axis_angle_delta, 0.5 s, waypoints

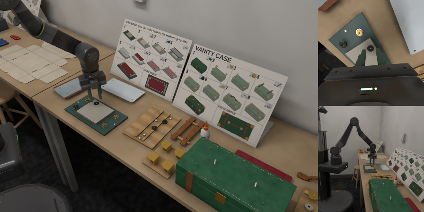R 533 64 58, 0 0 -100, 100 -7 0, 30. Base. Camera 312 -955 834, 37 68 -64, 88 -48 0

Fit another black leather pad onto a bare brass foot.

position: -0.1 -0.1 -2.4; rotation: 0.01 0.37 -0.93 0.2
